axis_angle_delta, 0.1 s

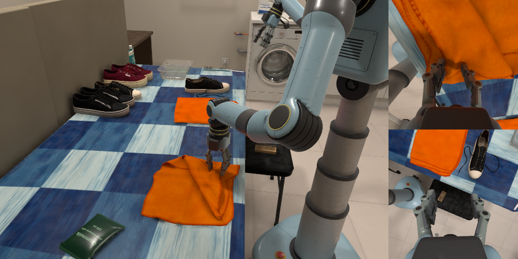R 620 -190 1049, 18 39 -90, 94 -35 3, 75. L 221 402 769, 0 -1 -100, 88 47 -1, 37. Camera -406 968 1391, 70 -52 -49, -59 -81 1

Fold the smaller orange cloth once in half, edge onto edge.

right position: 0.0 0.0 0.0
left position: 0.0 0.0 0.0; rotation: -0.65 0.76 -0.08 0.1; gripper: 0.0
